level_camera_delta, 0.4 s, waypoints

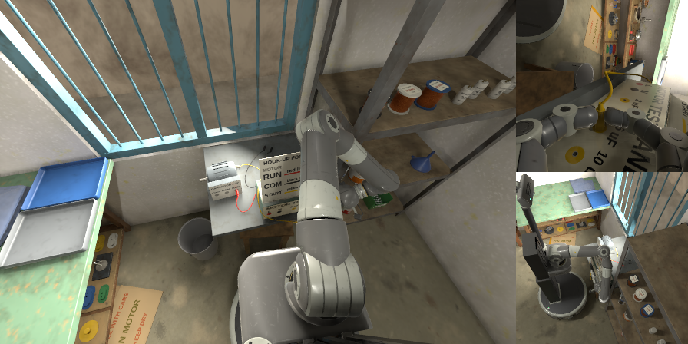R 250 819 392, -84 52 -16, -51 -85 -11, 6, tips 0 -17 159, 30 126 156, 0 12 161, -30 120 161. Base. Camera 870, 0 81 58, 100 0 0

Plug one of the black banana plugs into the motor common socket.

R532482497500500500515t500494499i500499501m500508499r500506495
